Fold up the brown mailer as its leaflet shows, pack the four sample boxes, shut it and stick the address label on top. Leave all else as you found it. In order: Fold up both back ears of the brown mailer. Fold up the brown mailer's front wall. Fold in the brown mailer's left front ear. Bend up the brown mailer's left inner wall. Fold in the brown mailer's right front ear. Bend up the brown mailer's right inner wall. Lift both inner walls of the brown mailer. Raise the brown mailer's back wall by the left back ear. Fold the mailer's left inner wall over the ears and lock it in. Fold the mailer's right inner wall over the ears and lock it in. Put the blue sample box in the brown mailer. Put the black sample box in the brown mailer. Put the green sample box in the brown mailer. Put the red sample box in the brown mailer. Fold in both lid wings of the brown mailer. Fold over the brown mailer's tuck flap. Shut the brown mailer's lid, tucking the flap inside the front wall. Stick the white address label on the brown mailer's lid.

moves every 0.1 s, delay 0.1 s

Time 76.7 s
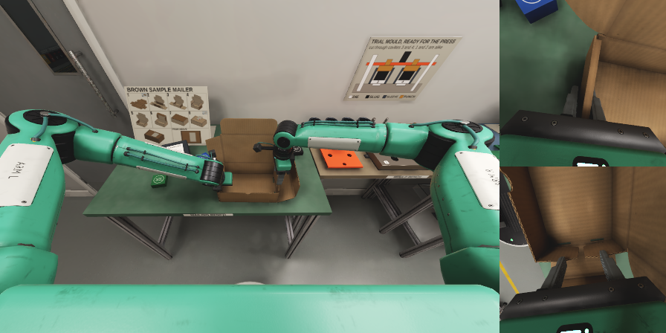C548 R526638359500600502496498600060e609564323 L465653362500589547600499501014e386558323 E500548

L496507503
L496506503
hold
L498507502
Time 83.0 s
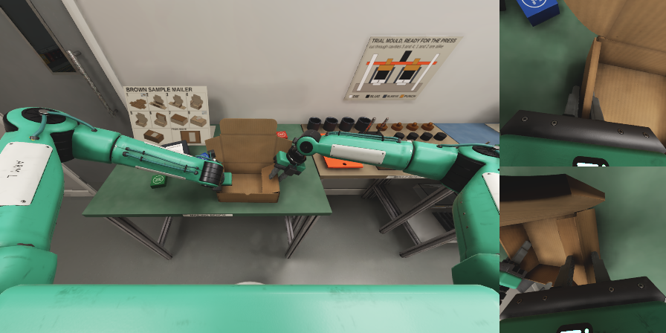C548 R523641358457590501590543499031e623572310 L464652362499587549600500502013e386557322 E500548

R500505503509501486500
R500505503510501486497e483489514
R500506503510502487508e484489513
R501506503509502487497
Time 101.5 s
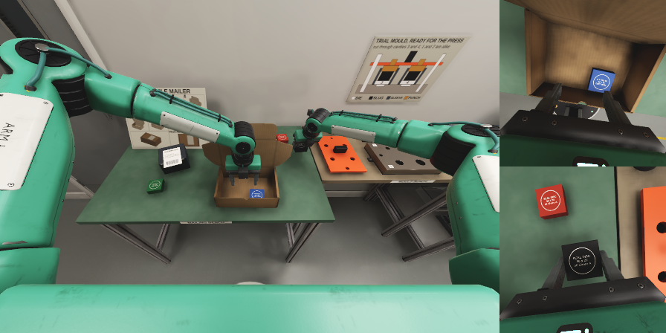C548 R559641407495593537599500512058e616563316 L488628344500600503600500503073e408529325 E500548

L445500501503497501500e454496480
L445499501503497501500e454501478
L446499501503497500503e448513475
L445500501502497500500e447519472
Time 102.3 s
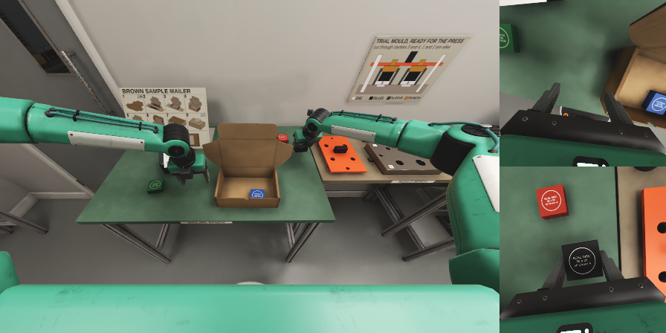C548 R560641407496593537599500512058e616563316 L442629345499599511599500512079e366536303 E500548

L448506509503497501504
L447507509503497501500
R500499499 L447507510504497501500e475519467
L448507510504496500500e478520468
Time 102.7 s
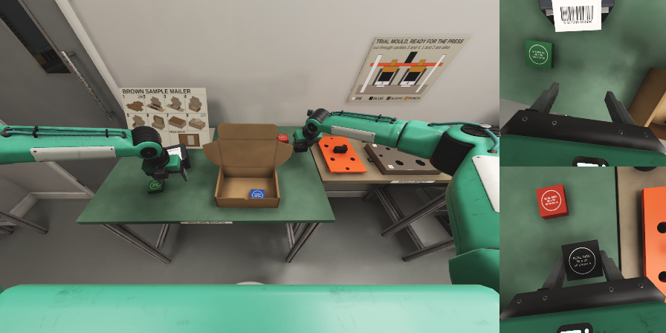C548 R560641407496593537599500512058e616563316 L419631349497599515599500516083e352542288 E500548

L451507509503497500500e484514474
L458505508502497501500
L467504506502498501500
L482502503
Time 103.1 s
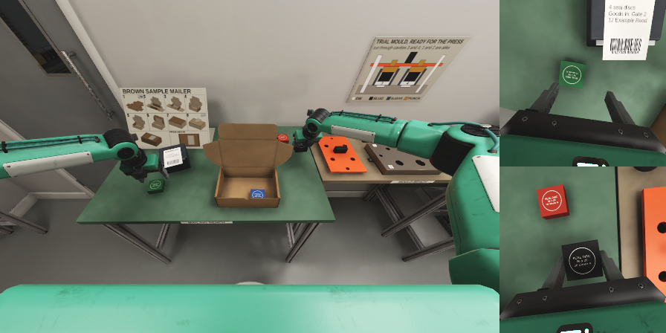C548 R560641408496593537599500512058e617563317 L399635353496598519598500521083e344549275 E500548

L494500500
hold
hold
hold
L501498499
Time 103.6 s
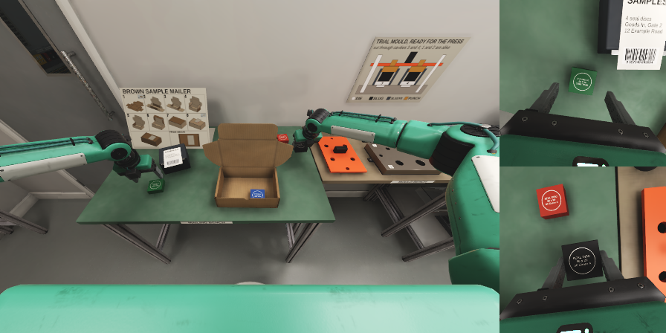C548 R560641407496593537599500512058e616563316 L393636353496598520598500521083e343550273 E500548

hold
L502498500
hold
hold
hold
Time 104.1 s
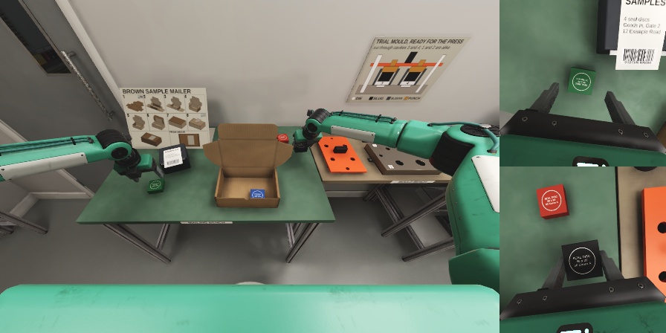C548 R560641407496593537599500512058e616563316 L394635354496598520598500521083e343550273 E500548

R504496483 L500512500
R507493467e521492485 L500525501500501500496e502513508
R510491454500501500500e528490478 L500531502
R511490448e530490474 L499530502
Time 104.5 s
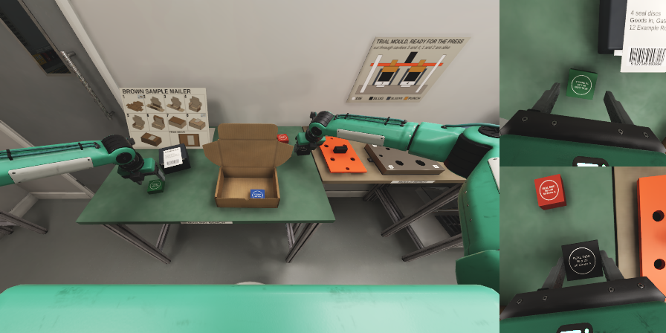C548 R561640399496593538599500512058e621561313 L394642354496598520598500520079e344552274 E500548

R512490444500501500500 L499526502
R512490444499502500500 L500519501501500500494
R512490444 L500510500
R512490444499501500500e527495466 L500502499500500500494
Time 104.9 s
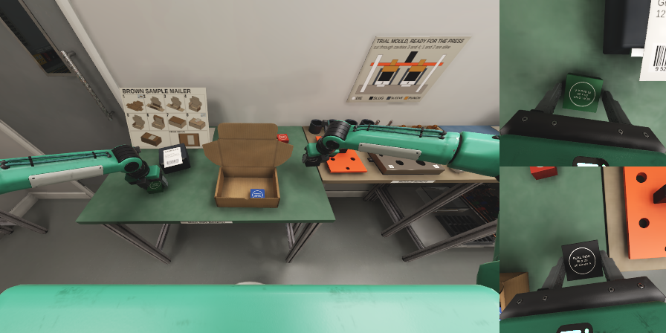C548 R566635377497593538600500509058e635557300 L393652356496598520598500521073e345556278 E500548

R512490443500501500500e526495464
R511490444500501500500e522497465 L500499499500500500494
R511490444499502500500e522499463 L500499499
R509490445 L500499499500500500494
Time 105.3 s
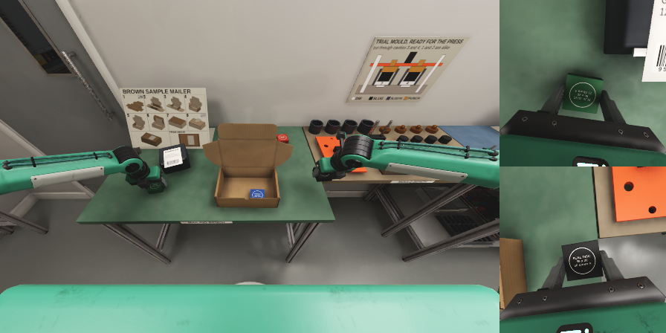C548 R570631354497592538600500508058e646556285 L393653356496598520598500521061e345556279 E500548

R498490450
R483492459499501500500 L500497499500500500494
R465494482 L500487500
R452497503500502499500e470495556 L499476500501500500494
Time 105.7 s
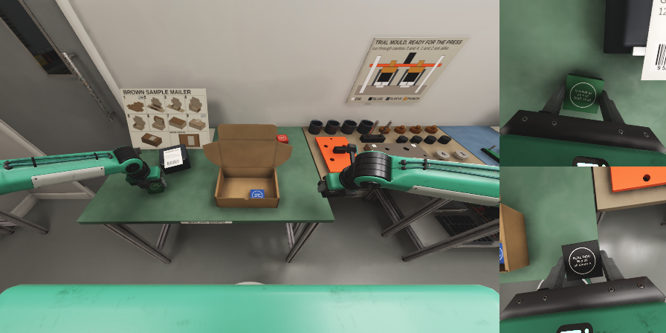C548 R567628336497593538600500506058e651557276 L393652356496598520598500521058e345557279 E500548

R446499515e460496565 L499471500
R446499517500501500500e455498560 L499471500500500500500
R447499516e454500553 L501481499
R448498515501501501500e451499548 L501492498
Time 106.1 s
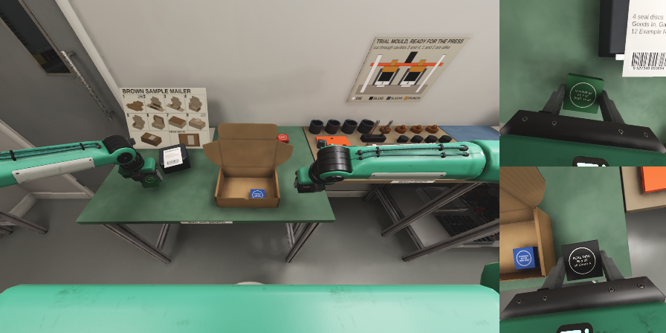C548 R545627341499593537600500504058e636555299 L393641356496598520598500520058e344553275 E500548

R448498516
R447499517500501500500 L500499499
R447499517500501500500
R447499516501501500500e448503530
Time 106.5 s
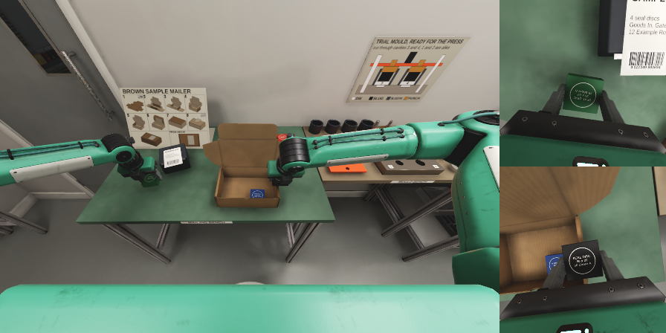C548 R522627349500593537600500502058e615556317 L393640356496598520598500520058e344553275 E500548

R448498516501501501500e447502526 Le501499502
R449498516500501501500e449502521
R449502516500501501500e448506519
R452510515501501500500e449510515
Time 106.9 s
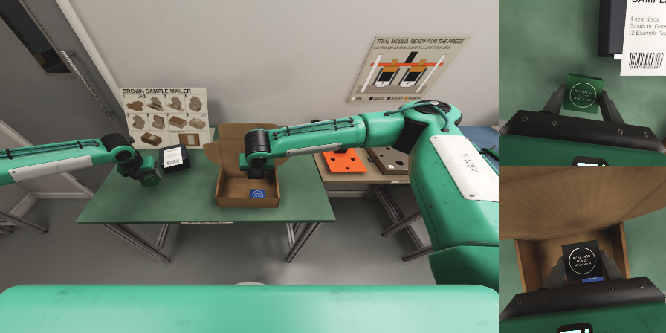C548 R500627356500593537600500500058e593556329 L393640356496598520598500521058e344552275 E500548

R462524512
R476539508
R490545504500500501500
R499544501e490526499
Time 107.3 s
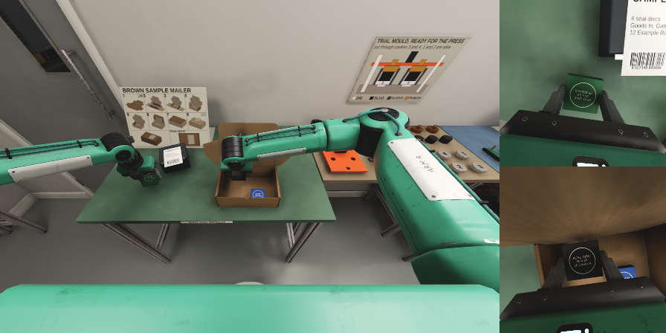C548 R485639361501593537600499499058e576563333 L393640355496598520598500521058e344553274 E500548

R502534499
R502523498501500501515
R502512499
R501504499500500500500
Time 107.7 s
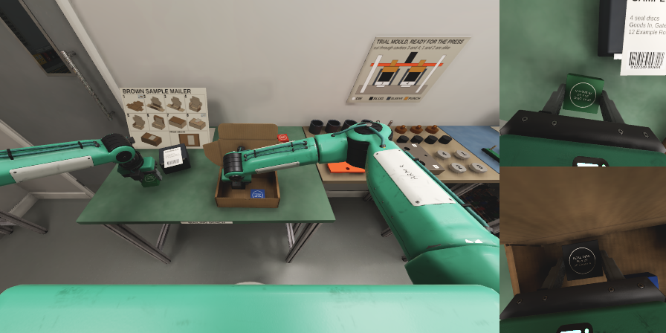C548 R485653361500593538600500499071e573572332 L393640355496598520598500520058e344553275 E500548

hold
hold
hold
R501497499
R501484499
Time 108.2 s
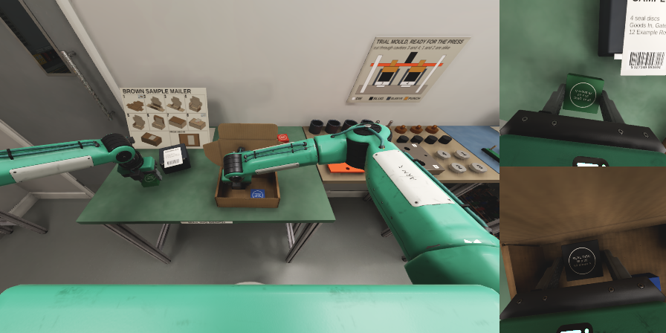C548 R485653361500593537600500499073e573573332 L393640356496598520598500520058e344553275 E500548

R502469499e502482502
R505456498e506472502
R511451497
R526459496
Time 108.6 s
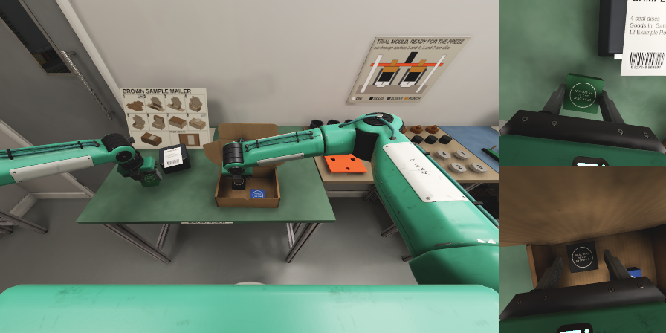C548 R486639361500593538600500499073e575566333 L393640355496598520598500520058e344553275 E500548

R541473494500499500500
R552486493
R555495493500499500503e550494484
R555499492500499500500e550495480
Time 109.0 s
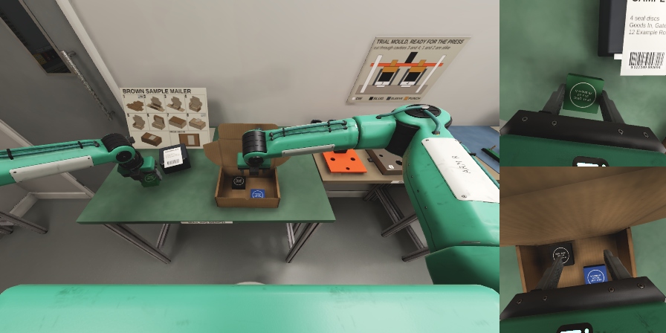C548 R503629359499593538600500500074e591559329 L393640356496598520598500520058e344553275 E500548

R555500492e549495476
R555500492499499500500e550497472
R555500492e548499469
R555499492500499499500e547499466
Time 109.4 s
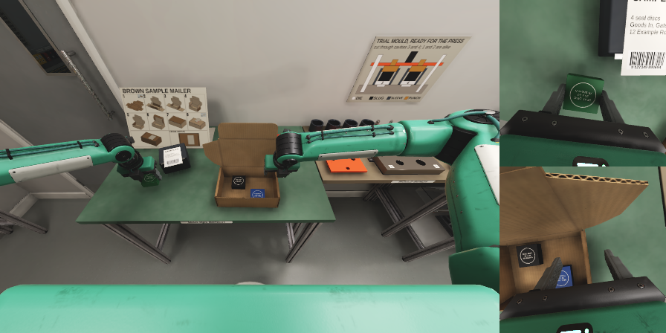C548 R526629356499593538600501502076e613556319 L393640356496598520598500521058e344552275 E500548

R555499492500499500500e544496463
R555500493500499500500
R554499496500499500503
R548500509500499500500
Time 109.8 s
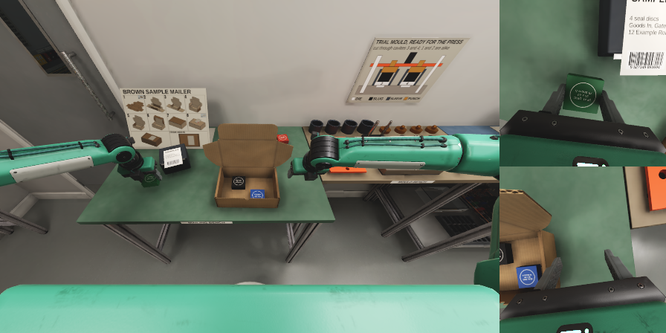C548 R549630353498593538600500504077e632556303 L393641356496598520598500520058e344553275 E500548

R540499526500499500500
R525499541500499500500e500497500
R511499550500499500500e488495516
R504499554500499499500
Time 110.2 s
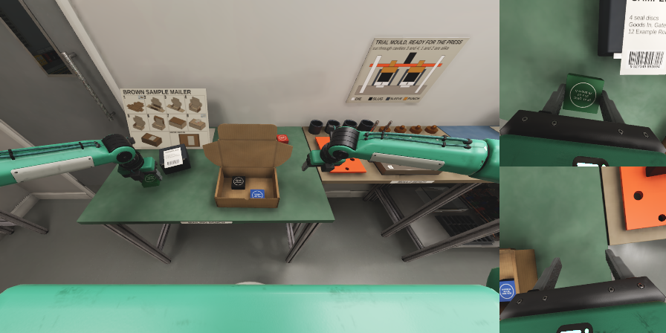C548 R563631366497593537600501506079e640557294 L393641356496598520598500520058e343553275 E500548

R502499554500499499503
R502498554501499500500
R502498553501499501500e474502526
R500499553501499500500e471501527
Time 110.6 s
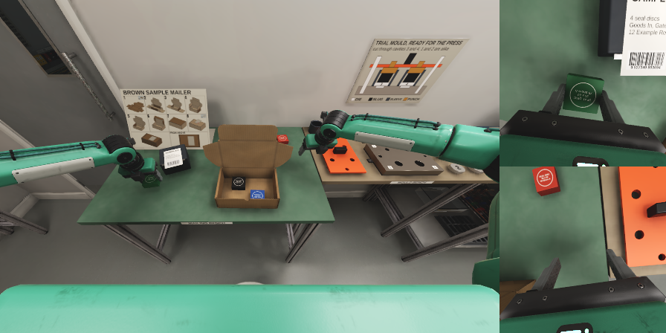C548 R565631389497593537600500507082e632557304 L393642356496598520598500520058e344553275 E500548

R496499554501499500500e466506530
R488500552501498500500e461509532
R481504550e454509533
R474507546
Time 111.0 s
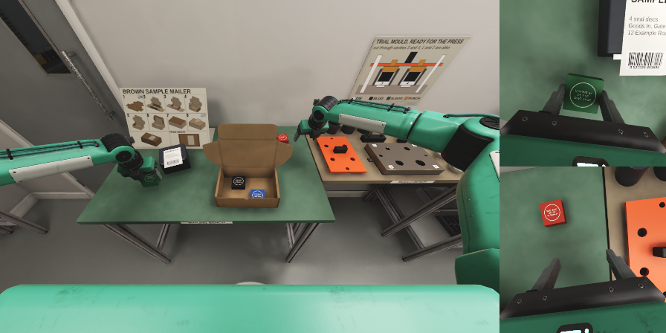C548 R562631412496593537600500510082e618557315 L393640356496598520598500520058e343553275 E500548

R469507544501499500503
R467507543
R469507541501499500500
R473506534501499500500
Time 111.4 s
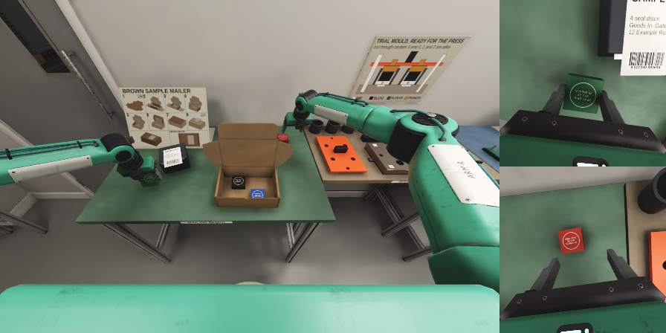C548 R550634431496593537599500511085e596563327 L393640355496598520598500521058e344553274 E500548

R478505526
R488503513
R495500503
hold
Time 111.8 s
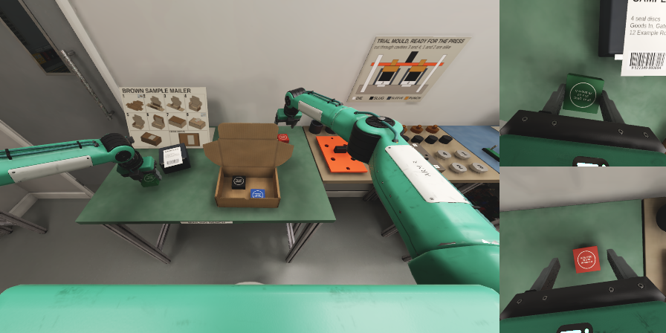C548 R544636440496593537599500512085e575568332 L393640355496598520598500520058e344553274 E500548

hold
hold
hold
R501499497 L500500499
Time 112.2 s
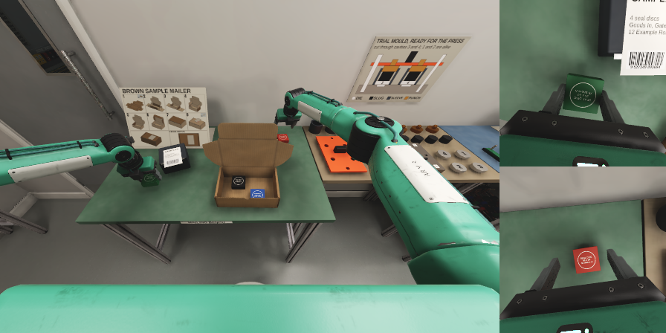C548 R543636441496593537599500512085e575568332 L393640355496598520598500520058e344553274 E500548

R501499496
R502498496
hold
hold
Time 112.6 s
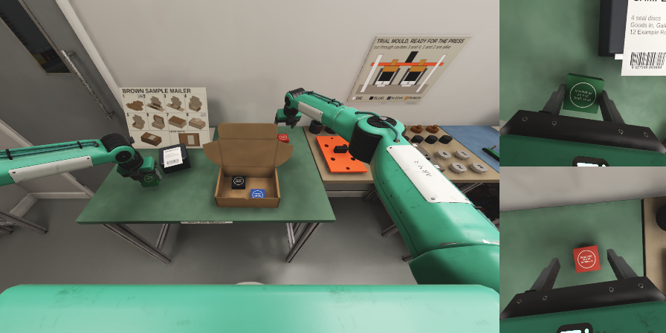C548 R543636440496593538599500512085e576568332 L393640355496598520598500520058e344553274 E500548

hold
R501512497500500500497 L515494496500501500500
R502526495500500500494e490514500 L530489492500502500500
R503534494 L543485490500503501500
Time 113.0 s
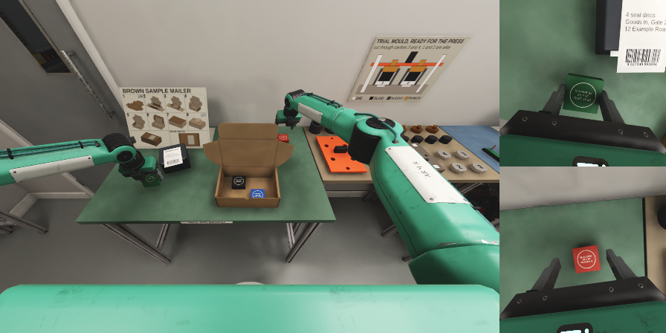C548 R543639440496593537599500512079e576569332 L397639355496598520598500520058e344553275 E500548

R504532495 L550483489500503500500
R504528495500501500500 L552483488500504500500e516490527
R502520496500501500494 L551483487500504500500e519488529
R501508497 L551483488500504500500e522489531
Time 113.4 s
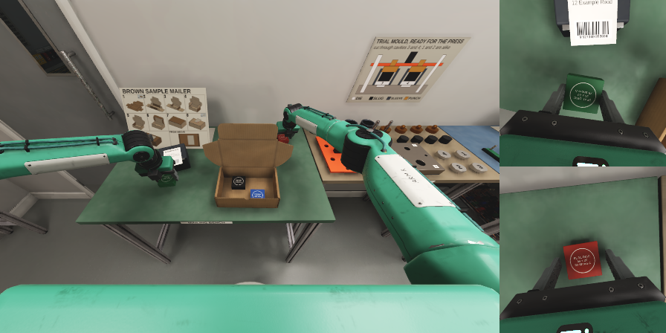C548 R544652438496593537599500511079e573576331 L414634351497598520599500515058e349550283 E500548

R500502497500500500494 L552485488500503500500e523491532
L553487489500503500500e528492535
R501499498500500500494 L554490491500504499500e533492536
L555494493500504499500
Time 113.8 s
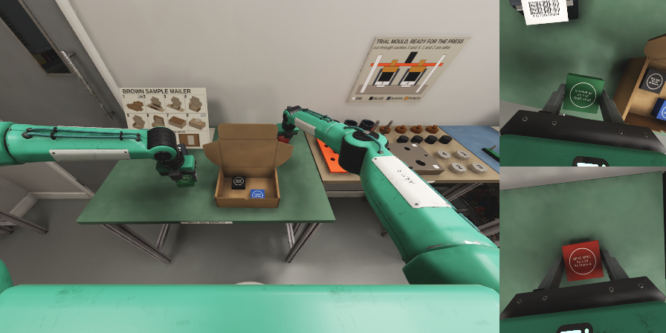C548 R544655438496593537599500511061e572578331 L439627346498598521600500510058e358545297 E500548

R501498498501500500494 L554496494500504500500
L554498495500504500500
R501496497500500500494 L555500495500504500500e545500534
R500486497 L554504495500503500500e548501532
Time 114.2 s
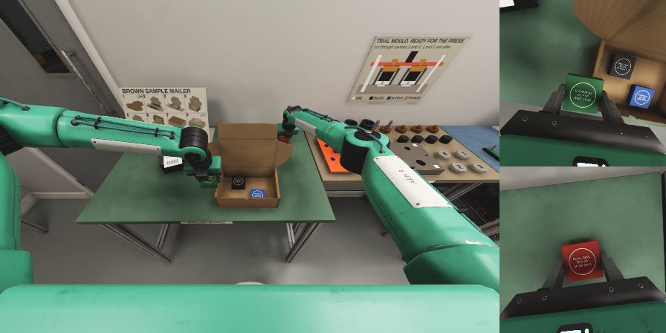C548 R544654438496593538599500511059e573578331 L459626345499598521600500505058e374544312 E500548

R500475497500500500494 L550510495500503499500e545507527
R501469497 L538525496500503499500e537518521
R501470498 L525539497e528526516
R499480498 L511545498e517529510
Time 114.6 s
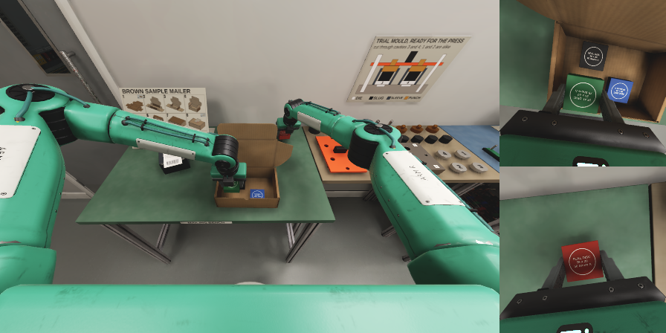C548 R544645438496593537599500511058e576573331 L480634344500598520600500500058e392546323 E500548

L502542499e508528505
L498533499e504524503
L499523499500500500515e502517501
L500512498e501507501
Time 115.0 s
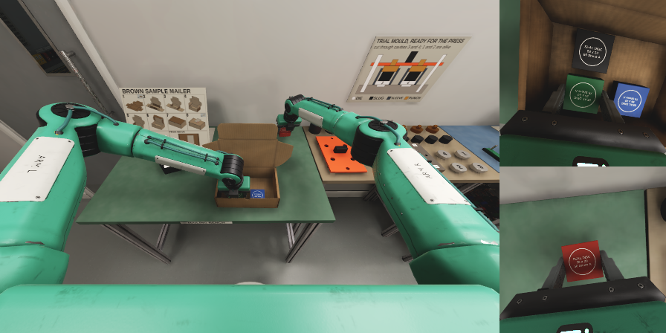C548 R544642438496593537599500511058e578570331 L482650343500598520600500500060e398557326 E500548

hold
hold
hold
hold
L500497499
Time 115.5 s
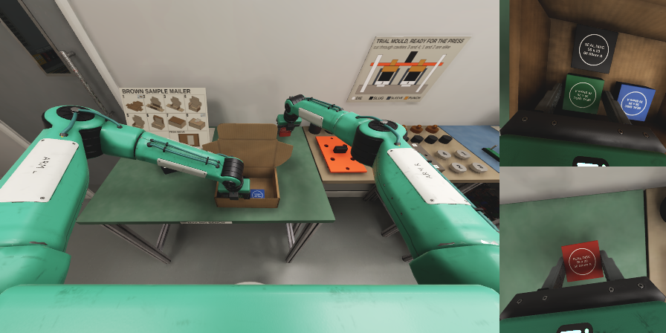C548 R544642438496593537599500511058e578570331 L482652343500598520600500500073e398559327 E500548

L500483499
L500467499501501500500
L500456500501502499500
L500453499502505498500e488474493
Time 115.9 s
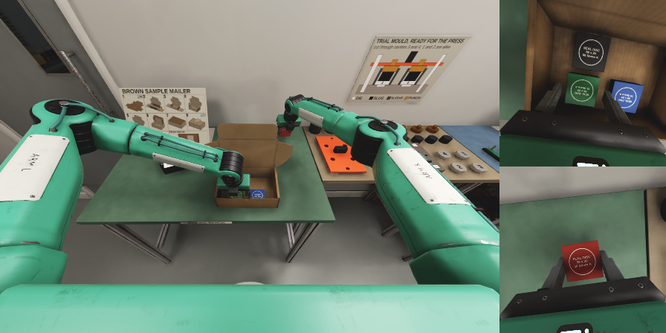C548 R544642438496593537599500511058e578570331 L482644343500598521600500499073e397555326 E500548

L501456500504510496500e485475491
L502461500506514494497e482481489
L502465501507516493500e478485487
L502465501507516492497e476488485
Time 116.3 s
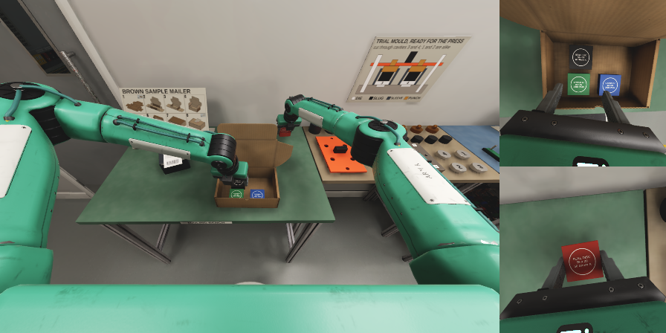C548 R544642438496593537599500511058e578570332 L483626344511596527598494483070e390545322 E500548

L499465501507516492500e472490482
L494466500507516493500e471492480
L486471500507516493500
L478478501507516493496
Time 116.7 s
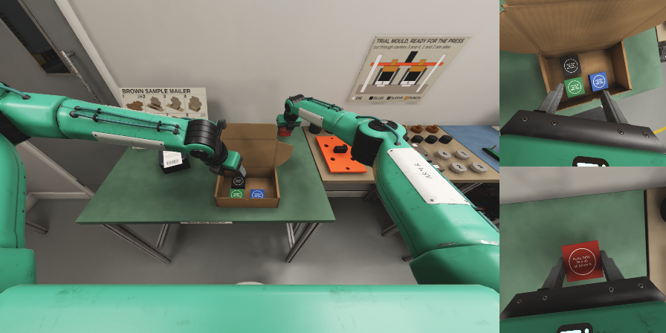C548 R544642438496593537599500511058e578570331 L481612344528591532590487459068e379540315 E500548

L472487502507516493500
L470493501507516492500
L469496501507517492500
L469497501508517493496e466514460
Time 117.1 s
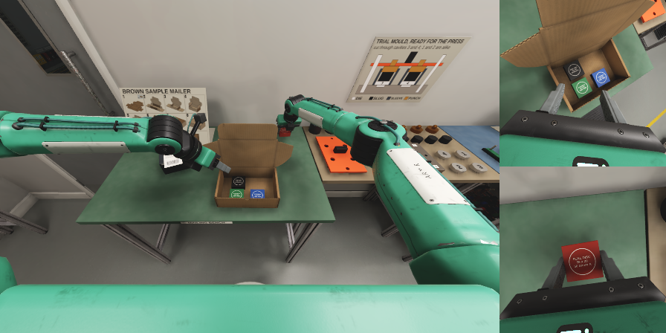C548 R544642438496593537599500511058e578570332 L470607345545583532576483437064e361543300 E500548

L469498501508516493500e470512460
L470498501507516493500
L469498502507516493500
L470497504507517493496
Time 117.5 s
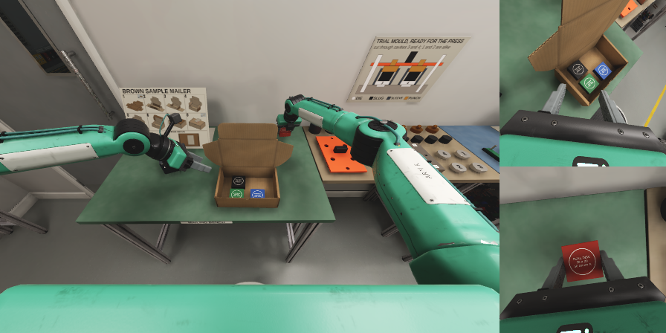C548 R544642438496593537599500511058e578570332 L456606346560575528557484420060e348549282 E500548

L473497510508517493500
L478498517508517493500
L485498524507517493500
L492498528507517493496
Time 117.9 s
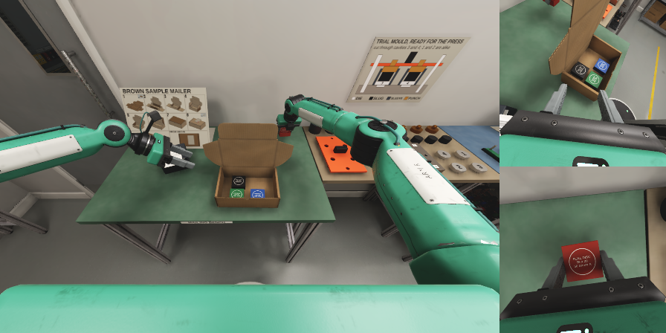C548 R544642438496593537599500511058e578570332 L445605352574565519534488407056e343556273 E500548

L498497530508516493500e513513526
L501497530508516493500e517513531
L502497529507516493500e519513532
L502498526506514493500e520513531
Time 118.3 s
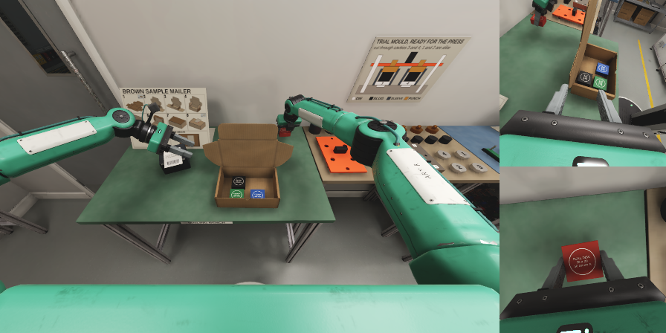C548 R544642438496593537599500511058e578571332 L443605365583556506510496401052e347562281 E500548

L502498516504508496500
L502498505502503499497
L501499499501500500497
L501499498
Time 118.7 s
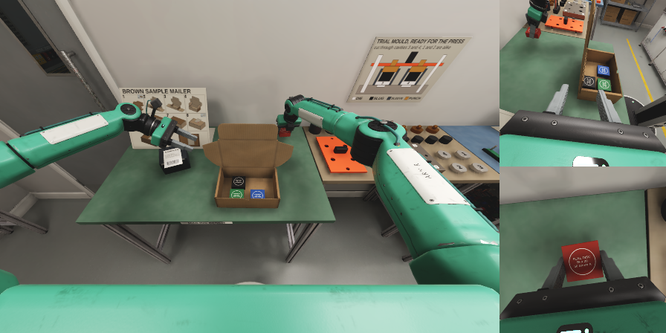C548 R544642438496593537599500511058e578570331 L443605370586551499499500400049e352565289 E500548

hold
L501499499
hold
hold
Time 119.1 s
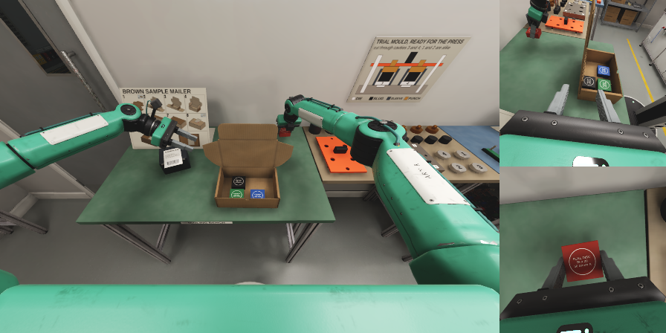C548 R544642438496593537599500511058e578570331 L443605370586551500499501400049e352565289 E500548

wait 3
R502498498
R502498498
hold
hold
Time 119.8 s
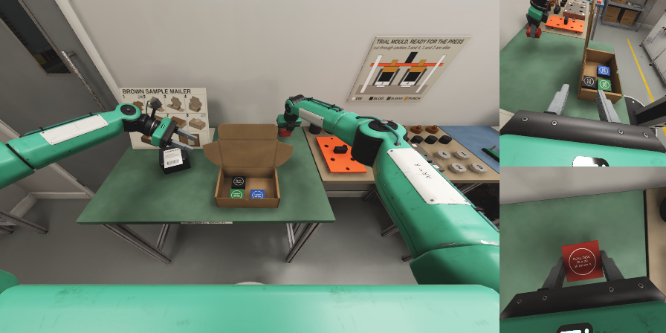C548 R545642438496593537599500511058e578570331 L443605370586551500499501400049e352565289 E500548

hold
R513495488
R527491477
R539487467500501501500e558486484
R542486462e557482480
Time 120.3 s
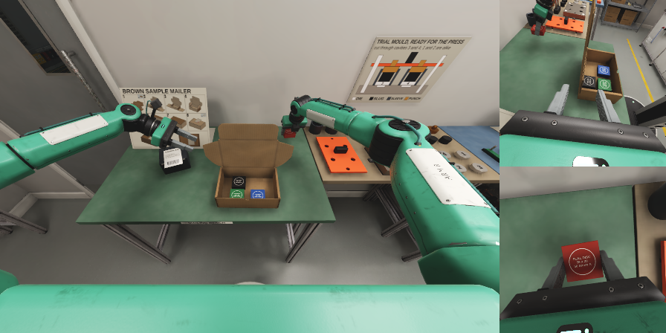C548 R552640432497593538599499510058e588568329 L444605370586551500499500400049e352565289 E500548

R544485461499501500500e554485476
R543485461499501500500e551489472
R543485462e548489469
R543486461500501500500
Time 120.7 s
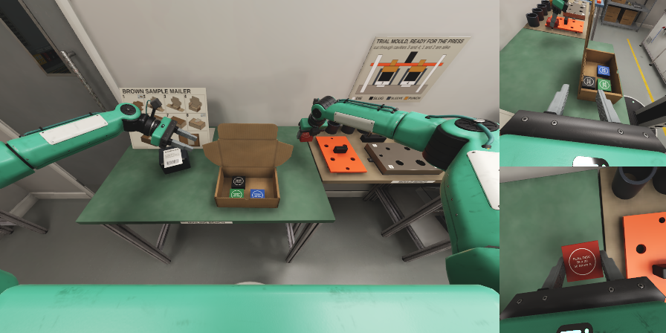C548 R569634417497593538600500509058e613561319 L443604370586551500499501400049e352565289 E500548

R542485460
R538486457499501500500
R522488452499501500500
R504492447499502500500e527492468
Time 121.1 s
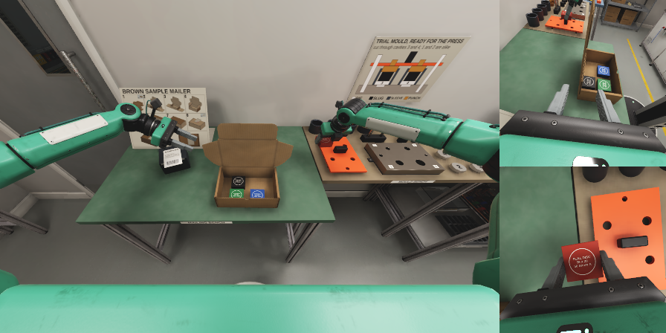C548 R585628400498593538600500507058e632557303 L443604371586551500499501400049e352565289 E500548

R486495447
R474497449
R469500449500501500500
R468500449
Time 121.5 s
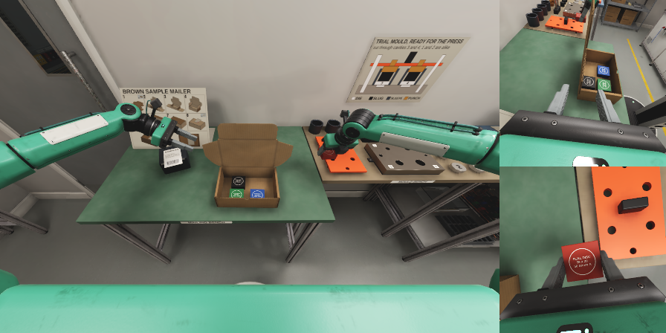C548 R579627379498593538600500506058e641555292 L443604371586551500499501400049e352565290 E500548

R468499449499501500500e502498497
R468499450499501500500e498498502
R466499452500501500500e497500505
R463500455500501500500e491502513
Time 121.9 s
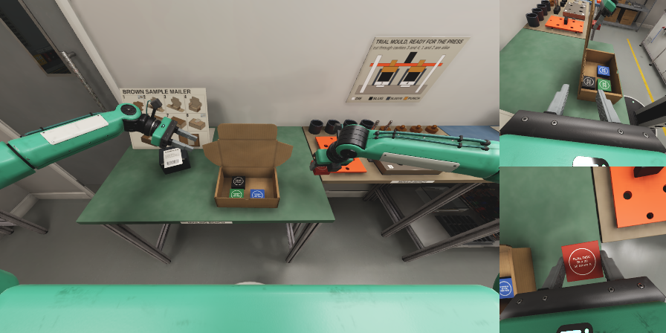C548 R567627361499593538600500504058e643555290 L443604371586551500499501400049e352566290 E500548

R456500468e481500527
R450500484499501500500
R446500500499501500500
R444499512500501500500e453501547
